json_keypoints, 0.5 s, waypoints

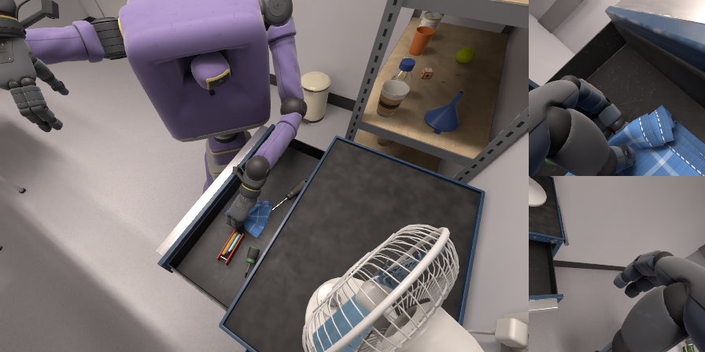R 438 -280 476, 0 0 -100, 100 0 0, 83, tips 17 -11 104, 26 92 107, 7 92 107. L 551 -7 23, 6 -8 -99, -72 69 -10, 2, tips 17 -28 105, 26 -46 106, 7 -46 106. Camera 903 47 772, -55 8 -83, 22 97 -6
{"right": {"points": [437.9, -280.5, 596.4, 386.8, -280.4, 476.4, 489.4, -280.5, 476.5], "thumb": [16.7, -10.8, 104.2], "index": [26.3, 91.8, 106.6], "middle": [7.2, 91.8, 106.6]}, "left": {"points": [543.6, 3.3, 142.8, 542.6, 1.0, 22.3, 558.6, -14.3, 24.5], "thumb": [17.1, -27.9, 104.9], "index": [26.3, -45.8, 106.0], "middle": [7.2, -45.8, 106.0]}}

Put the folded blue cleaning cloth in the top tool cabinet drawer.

{"right": {"points": [437.8, -280.6, 596.5, 386.7, -280.5, 476.4, 489.3, -280.6, 476.6]}, "left": {"points": [547.3, -0.5, 152.9, 538.3, 4.1, 31.7, 567.5, -23.7, 35.2], "thumb": [17.1, -21.9, 105.9], "index": [26.3, -58.1, 106.3], "middle": [7.2, -58.2, 106.2]}}
